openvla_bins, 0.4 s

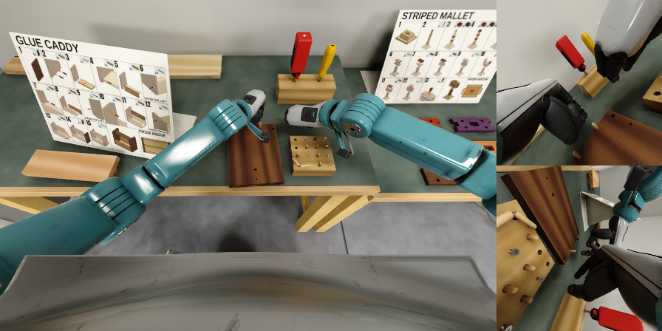R 146 -139 640, 11 -20 97, -99 -15 8, 7, tips 15 31 125, 15 62 125, 7 44 74. L 36 -155 668, 19 19 96, -31 94 -13, 0, tips 21 -44 80, 17 -48 125, 6 -43 75. Base. Head 0 62. Camera 1384, 0 -47 -88

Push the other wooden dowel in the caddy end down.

128 128 128 128 128 128 19 128 128 128 128 128 128 128 128 128 130 132 135 128 128 128 0 128 128 128 128 128 128 128 128 128 128 128 128 128 128
